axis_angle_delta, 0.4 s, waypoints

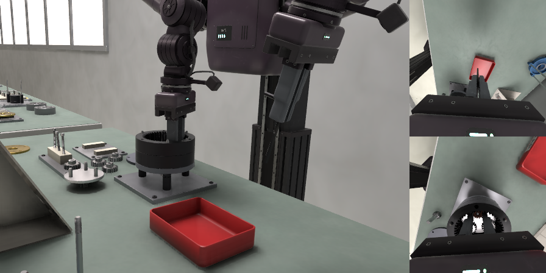R 392 98 93, 0 0 -100, 87 49 0, 20. L 460 428 222, 4 -26 -97, 99 14 0, 5. Base. Camera 855 725 293, -64 -74 -22, -76 65 4

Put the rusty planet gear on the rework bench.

right position: -0.1 0.0 -0.3
left gripper: 0.0
base: 0.0 0.0 0.0
